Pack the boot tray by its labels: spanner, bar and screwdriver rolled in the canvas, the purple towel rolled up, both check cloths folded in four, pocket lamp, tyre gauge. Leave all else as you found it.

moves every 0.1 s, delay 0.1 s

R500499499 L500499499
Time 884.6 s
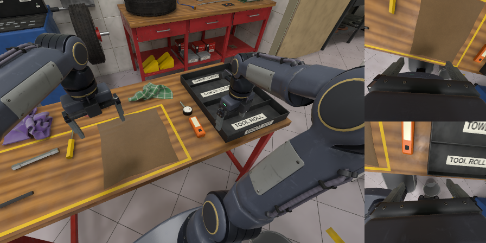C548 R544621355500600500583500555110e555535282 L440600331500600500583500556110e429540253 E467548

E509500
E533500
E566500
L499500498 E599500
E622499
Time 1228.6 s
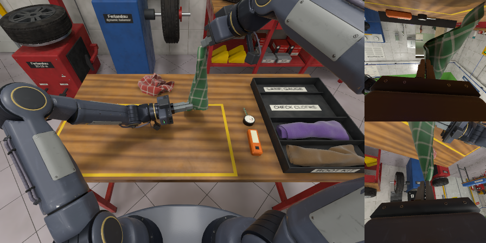C552 R516565373453567557419493442002e570533266 L508620362598495518482500598002e409571312 E500552

R509499497495498507500 L489492496500500507500
R509499497495498507500 L489492496499501507500
R507499497495499506500 L489492495499501507500
R507499497495499506500 L489491496500500507500
R507499497495498507500 L489492496500500507500
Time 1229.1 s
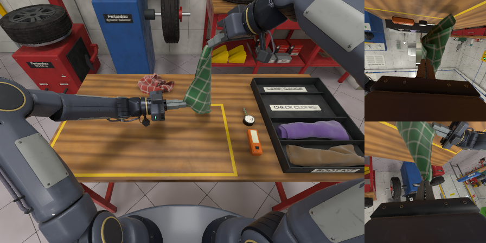C552 R521565372443566549422477441002e572534267 L502616360598509518482498598002e410560303 E500552

R508499497494498507500 L490492496499500507500
R507499497494499506500 L491491496499500507500
R506499497495499506500 L491491496500500508500
R507499497495499507500 L491490496500500508500
R507499496494499506500 L491490496500500507500
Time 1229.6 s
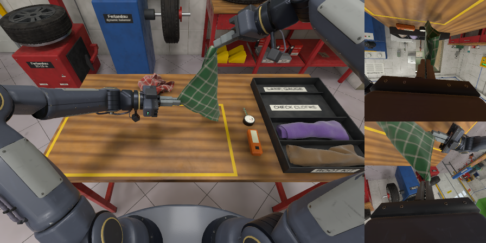C552 R524565371435563542427463442002e573534269 L497612359596522518482497598002e412551294 E500552

R506499495494499505500 L491490497500501507500
R506499495493499505500 L491489497499501507500
R507500495492499505500 L491488496499500507500
R506501494493499504500 L492488495500500507500
R506501493493499504500 L492488496500501507500
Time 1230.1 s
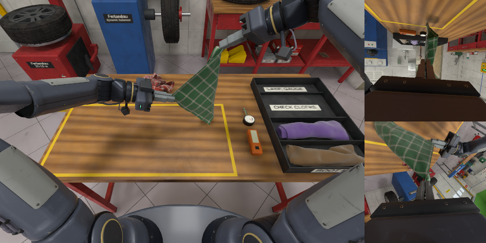C552 R528565370428561532433448447002e574535272 L492607357592535517483496599002e415544285 E500552

R506501493493499505500 L491487496500501507500
R505502493493499505500 L492487496500501507500
R505502492492499504500 L492487496500501508500
R505502491492499504500 L492487497500500508500
R505503491493499504500 L493487497499500507500
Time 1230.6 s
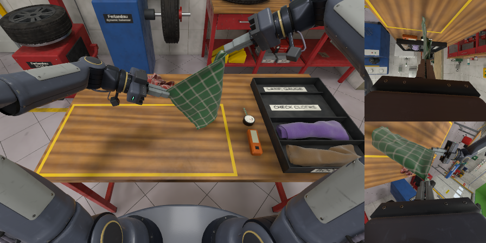C552 R531566366422558522439435455002e574536274 L487599355586549516485494599002e417540277 E500552

R504502491493499504500 L494488496499501507500
R504502491493499505500 L493488496500501507500
R503503490493499505500 L493488495500500507500
R503504490493499504500 L494488495500501507500
R503504490493499503500 L494488495500501508500
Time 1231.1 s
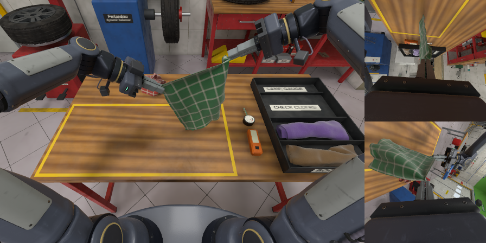C552 R533568361417554513446424463002e575537275 L483593354579560514487493599002e419538272 E500552

R503506490494500502500 L494489495500501508500
R503508489494500502500 L495489495500502508500
R503510488494500503500 L494489494500502508500
R503511488494500502500 L494490494501502508500
R502513487494499502500 L495490493501502509500
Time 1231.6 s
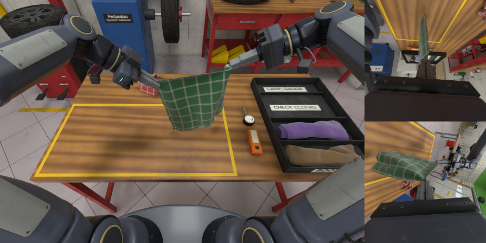C552 R534573356414550506450418473002e576537274 L480587351569571512491492599002e420536269 E500552

R502514487494499502500 L495489493500502509500
R502514488494500502500 L495490494500502508500
R502512489495500502500 L496491495500501506500
R502510491496500501500 L496493495500501505500
R502507494 L497495496500501504500
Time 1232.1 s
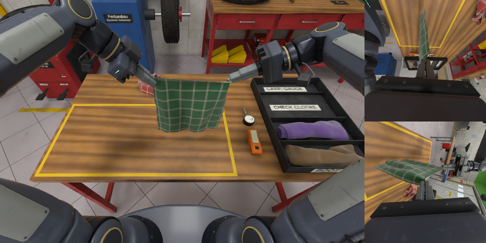C552 R535580350412547501454413482002e577537273 L478582349558580511495490599002e422536267 E500552

R501503497499499500500
R500500498
hold
hold
hold
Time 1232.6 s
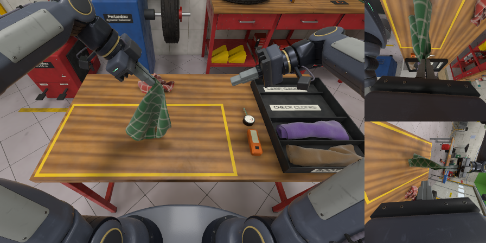C552 R535582349412547499454413483000e577537273 L478581348556582510496490599002e422535267 E500552

hold
hold
R499499498
hold
hold
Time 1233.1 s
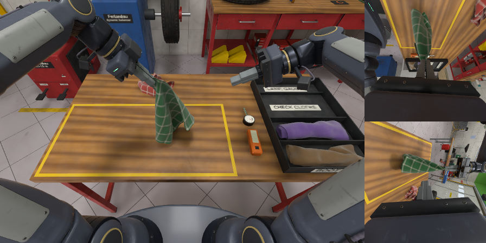C552 R535582349412547499454413483000e577537273 L478581348556582510496490599002e422535267 E500552

hold
hold
hold
hold
hold
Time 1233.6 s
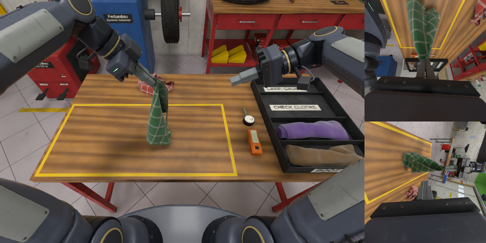C552 R535582349412547499454413483000e577537273 L478581348556582510496490599002e422535267 E500552

hold
hold
hold
hold
hold
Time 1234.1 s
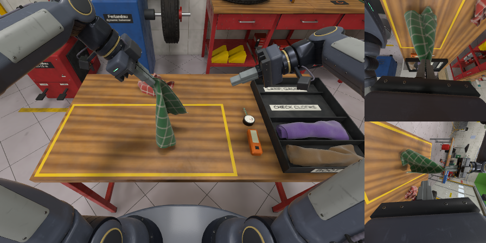C552 R535582349412547499454413483000e577537273 L478581348556582510496490599002e422535267 E500552

hold
hold
hold
hold
hold
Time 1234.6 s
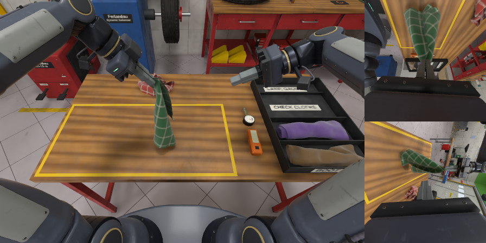C552 R535582349412547499454413483000e577537273 L478581348556582510496490599002e422535267 E500552

hold
hold
hold
hold
hold
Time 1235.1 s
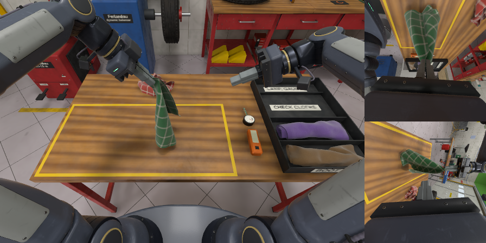C552 R535582349412547499454413483000e577537273 L478581348556582510496490599002e422535267 E500552

hold
hold
hold
hold
hold
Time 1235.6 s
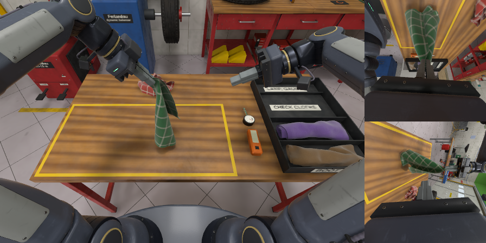C552 R535582349412547499454413483000e577537273 L478581348556582510496490599002e422535267 E500552

hold
hold
hold
hold
hold
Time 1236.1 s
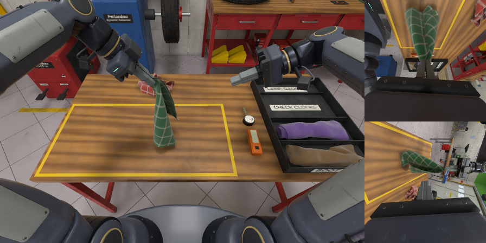C552 R535582349412547499454413483000e577537273 L478581348556582510496490599002e422535267 E500552

hold
hold
hold
hold
hold
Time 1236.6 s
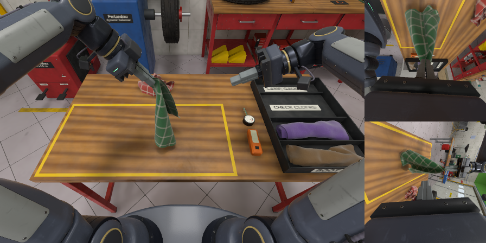C552 R535582349412547499454413483000e577537273 L478581348556582510496490599002e422535267 E500552

hold
R498503499504501500500 L500498499
R496507500508501500508 L500496500
R494509500512501501500 L500495501
R492512500515501501509 L500495502
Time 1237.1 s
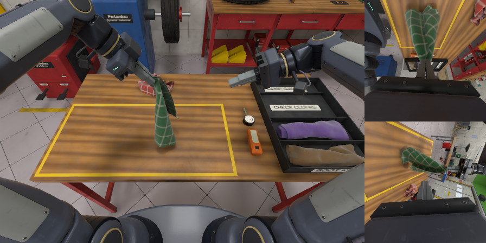C552 R534583349412547503454414478000e578537272 L478581348556582510496490599002e422535267 E500552

R492513500516501501500 L500495502
R493513501516501501504 L499494501
R493513502516501501500 L499494502
R493513501516501501504 L500494502
R493513501516501501500 L500494501
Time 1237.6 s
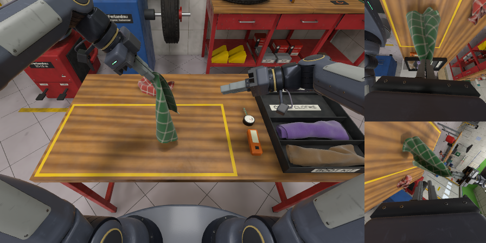C552 R530592350411541519455425452016e578536267 L477578350556582510496490599002e422536269 E500552

R493512501516501500503 L500494501
R492513501516501500500 L500494502
R492513501516501501503 L500494502
R492514500516501501500 L499494502
R493513500516501501504 L499494502
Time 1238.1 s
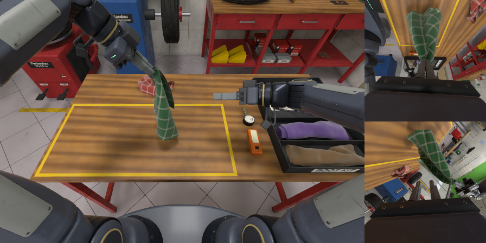C552 R526599351411532532455442432022e579536267 L478575352556582510496490599002e423536271 E500552

R492512501516501501500 L500494503
R492512501516501501503 L500495503
R492512500516501501500 L500494502
R493511499516501501504 L500493501
R492511499516501501500 L500494501501500500500
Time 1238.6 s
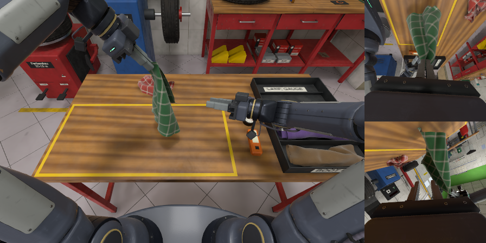C552 R521606352411519541455464419033e580538273 L477572353556582510496490599002e423536273 E500552

R492511500516501501503 L500494502
R492511500516501501500 L500494502
R493512499516501501503 L500495502
R494511499515501501500 L500495501
R494509499513500501500 L501495501
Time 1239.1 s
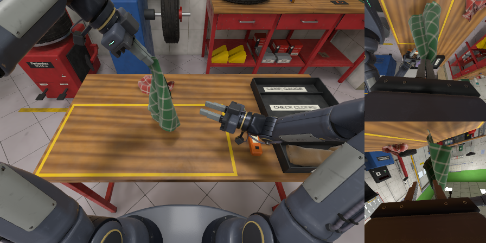C552 R517613352412503547453488412039e581543285 L477569355556582511496490599002e424537274 E500552

R495506499509500500500 L500496501
R497503500506500500500 L499498500
R498501499504500500500 L499498499
R500500499501500500504
hold
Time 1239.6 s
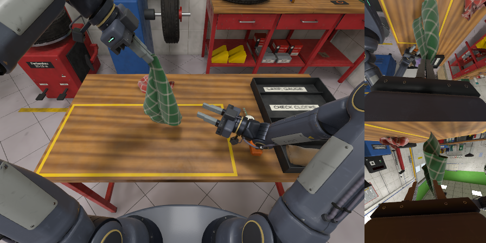C552 R515615352412497547453500412039e582548293 L478568356556582511496490599002e424537275 E500552

R500500499
hold
R500499499500500500497
R500499499
hold
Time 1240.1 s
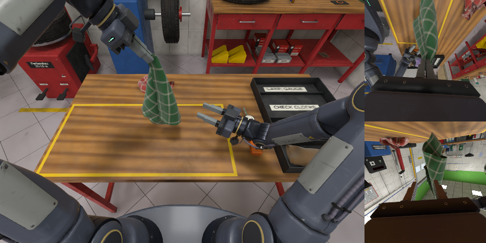C552 R516615352412497547453500412043e582548293 L478568356556582511496490599002e424537276 E500552

R499500499500500500507
hold
R500499499
hold
hold
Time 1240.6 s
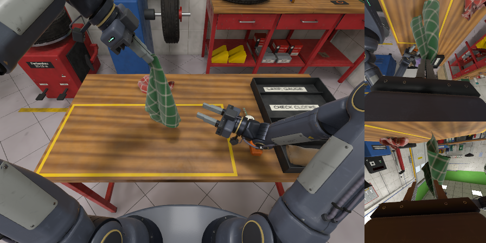C552 R515616352412497547453500412040e582548293 L478568356556582511496490599002e424537276 E500552

hold
hold
hold
hold
hold
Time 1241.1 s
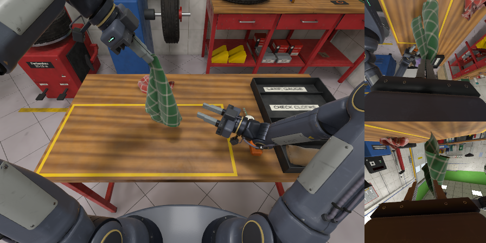C552 R516616352412497547453500412040e582548293 L478568356556582511496490599002e424537276 E500552

hold
hold
hold
hold
hold
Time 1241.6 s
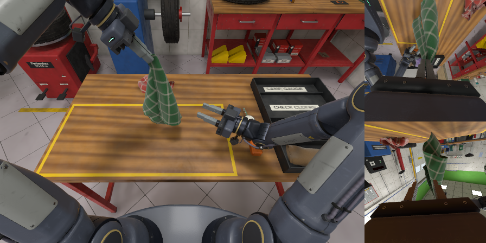C552 R516616352412497547453500412040e582548293 L478568356556582511496490599002e424537276 E500552

hold
hold
hold
hold
hold
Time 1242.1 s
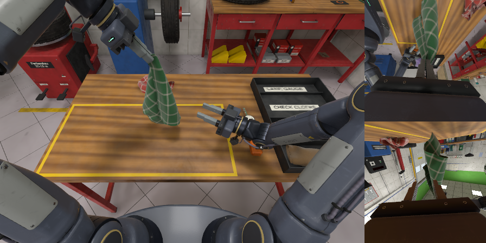C552 R516616352412497547453500412040e582548293 L478568356556582511496490599002e424537276 E500552

hold
hold
hold
hold
hold
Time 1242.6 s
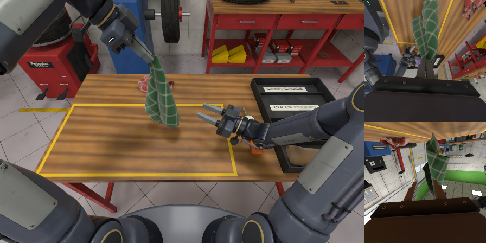C552 R516616352412497547453500412040e582548293 L478568356556582511496490599002e424537276 E500552

hold
hold
hold
hold
hold
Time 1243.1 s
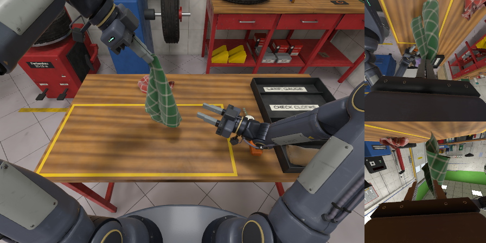C552 R516616352412497547453500412040e582548293 L478568356556582511496490599002e424537276 E500552

hold
hold
hold
hold
hold
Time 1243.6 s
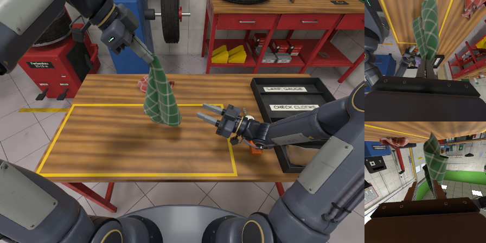C552 R516616352412497547453500412040e582548293 L478568356556582511496490599002e424537276 E500552

hold
hold
hold
hold
R497500504501498500500
R494500509501494501500
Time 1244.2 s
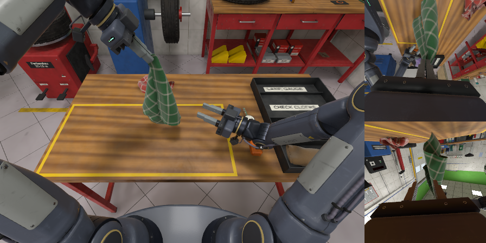C552 R516616352412497547453500412040e582548293 L478568356556582511496490599002e424537276 E500552

R491500514500491501500
R490500518500490501500
R489500520500489502500
R489501520501489502500
R488501518501489501500
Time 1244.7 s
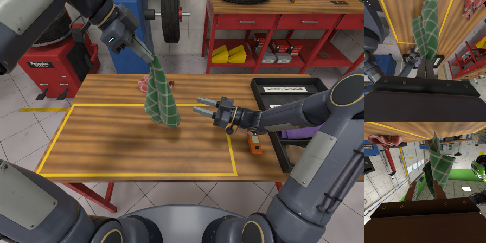C552 R511616360406495534466500406040e581554302 L478568356556582511496490599002e424537276 E500552

R488500516500489501500
R487499515500489502500
R485499513501489502500
R482498509501491501500
R481497507500492501500
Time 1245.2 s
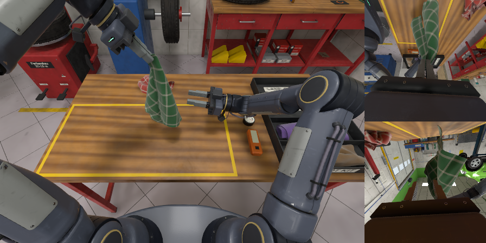C552 R504616370401491510490500401040e576563314 L478568356556582511496490599002e424537275 E500552

R480497504500492502500
R478496502500492502500
R476496501500493502500
R476496499500494501503
R476496499
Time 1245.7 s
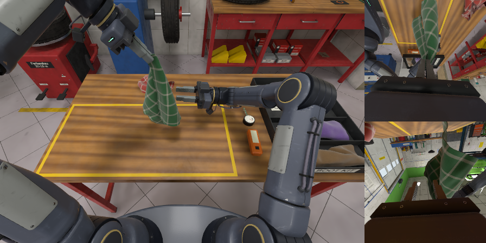C552 R493615373401489496504499400040e569570321 L478568356556582511496490599002e424537275 E500552

R476495499501499500500
R479496498
R482497497500500500495
R487498498
R490498498
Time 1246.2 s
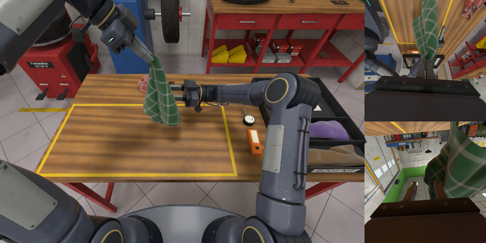C552 R480613372401488491509500400043e563571323 L478568355556582511496490599002e424537275 E500552

R495498498500500500505
R499499499
hold
hold
hold
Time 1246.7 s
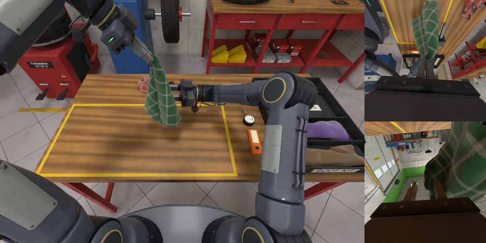C552 R477613372401488491509500400042e562571323 L478568356556582511496490599002e424537275 E500552

hold
hold
hold
hold
R501499499
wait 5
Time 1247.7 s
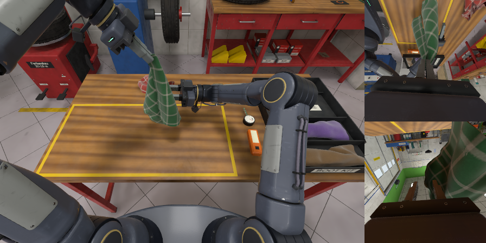C552 R477613372401488491509500400038e562570323 L478568356556582511496490599002e424537275 E500552

hold
hold
hold
hold
R500499499500500500462
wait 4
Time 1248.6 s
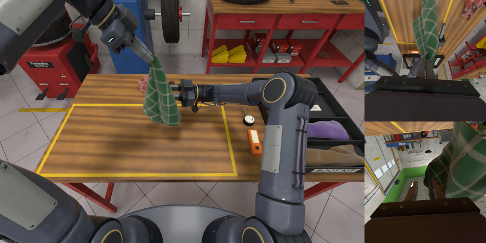C552 R477613372401488491509500400034e562570323 L478568355556582511496490599002e424537275 E500552

hold
hold
hold
hold
hold
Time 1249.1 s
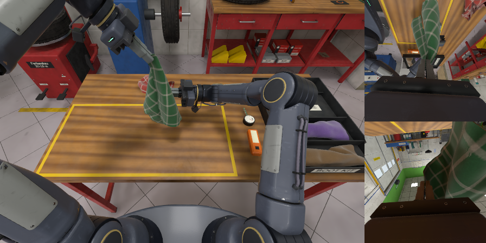C552 R477613372401488491509500400002e562570323 L478568355556582511496490599002e424537275 E500552

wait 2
R501500499
R504499498500501498500 L499500499
R508499496501501495500 L498500500499500501500
R512498496501500492500 L496500500498500502500
R515497496501500490500 L495500500498500503500
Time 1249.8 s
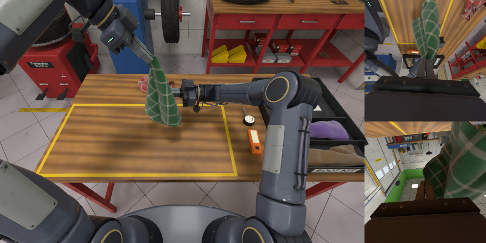C552 R479613372401492492508500400002e563568321 L477568356556582510496490599002e425537276 E500552

R517496495501501489500 L494501500499500503500
R517495494501501489500 L495501500499500503500
R517495494501501489500 L496501500498500503500
R516496494501501489500 L497502499498500503500
R516496494501501488500 L497502499498500503500
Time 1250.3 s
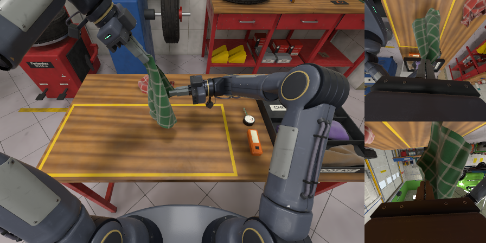C552 R487611370401512493507500400002e565558313 L474569356551586507496494600002e425537278 E500552

R516496494501500488500 L498502499499500503500
R517495494501500489500 L499502499499500503500
R517494493500500489500 L499502498499500503500
R517493493500500489500 L499502498499499503500
R517492493501500489500 L499503497499499503500
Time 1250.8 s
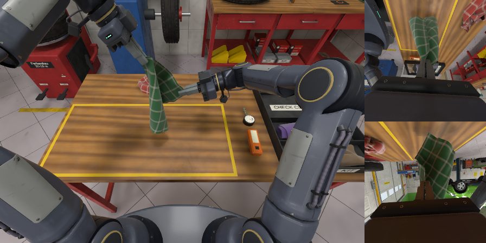C552 R497609367406533495506500400002e566549304 L473570356546588505496496600002e426538280 E500552

R519492493501500488500 L500504497499499503500
R519491492501500488500 L501504497499498503500
R519491493501500489500 L501504496499498503500
R519491493500500489500 L501504495499499503500
R518490493500500488500 L501505496499499503500
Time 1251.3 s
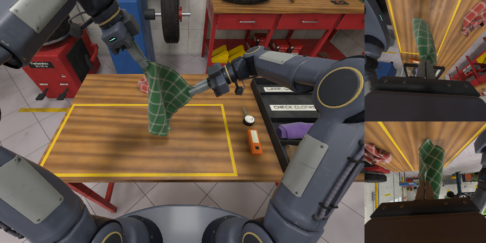C552 R507605363415552496505500400002e566543294 L473573355541591504494498600002e427537280 E500552

R517490492501500488500 L501506496499499503500
R517491491501500489500 L501506495500499503500
R517491492501500489500 L501505495500499503500
R515490492500500489500 L502505496499499503500
R514491492500500488500 L502506496
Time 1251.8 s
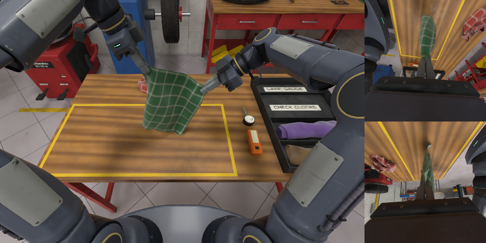C552 R516600360427568496505500400002e566538286 L473576354536593504492499600002e428537278 E500552

R513492492500501488500 L502507495500501502500
R513492491501501489500 L502507494500502503500
R513492491501501489500 L504507495
R512492491500501489500 L505508495500502502500
R511492491500501489500 L505508495500502502500
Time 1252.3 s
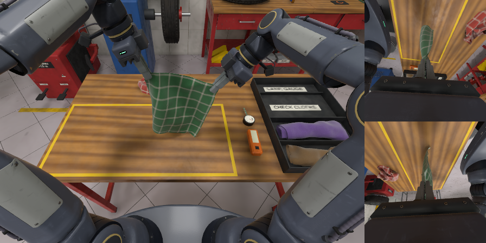C552 R524596356445583498504500400002e566536279 L475580352532595502493500600002e428536278 E500552

R511492491500501489500 L505509495500502502500
R511492491500501488500 L505510495500502502500
R510492490501501488500 L506510494500502502500
R508493491500501490500 L505508494500502502500
R508494492500501492500 L504508494500502501500
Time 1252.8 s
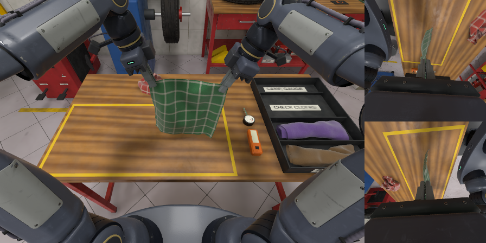C552 R530591351464593499502500400002e565534274 L478586349528596501497500600002e429536278 E500552

R506496494500501494500 L503506497500502501500
R504497495500501495500 L502503498
L501501498
R501499499
hold
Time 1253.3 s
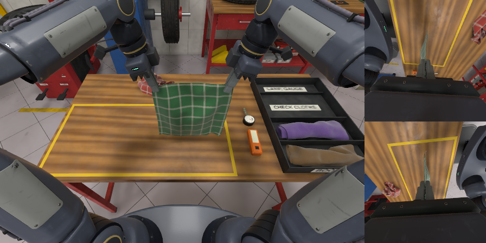C552 R533590349474597500500500400002e565533272 L479589348526597500499500600002e429536278 E500552

hold
hold
hold
hold
hold
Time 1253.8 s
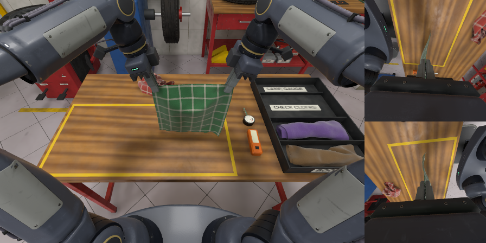C552 R533590349474597500500500400002e565533272 L479589348526597500499500600002e429536278 E500552

L500500499
hold
hold
hold
hold
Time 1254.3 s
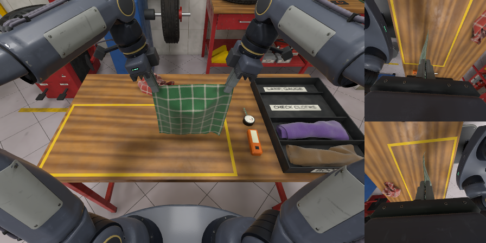C552 R533590349474597500500500400002e565533272 L479589348526597500499500600002e429536278 E500552

hold
hold
hold
hold
hold
